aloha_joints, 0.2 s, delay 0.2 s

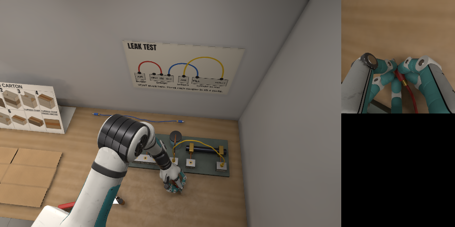R joints 3 59 107 -51 47 -17, 439 -159 45, -31 -55 -77, 39 67 -63, 20, tips 0 -17 143, 12 -4 141, 14 13 143, -14 13 143, -14 -5 142. Torso joints 788. Base. Camera 235 -199 1069, 49 19 -85, 37 -93 0
[0.047, 1.028, 1.874, -0.883, 0.815, -0.292, 0.13, 0.000, -0.017, 0.143, 0.012, -0.004, 0.141, 0.014, 0.013, 0.143, -0.014, 0.013, 0.143, -0.014, -0.005, 0.142, 0.788, 0.000, 0.000, 0.000]

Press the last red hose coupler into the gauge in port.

[0.046, 1.018, 1.877, -0.877, 0.819, -0.298, 0.01, 0.000, -0.013, 0.141, 0.007, -0.002, 0.138, 0.006, 0.008, 0.139, -0.006, 0.007, 0.138, -0.009, -0.003, 0.139, 0.788, 0.000, 0.000, 0.000]
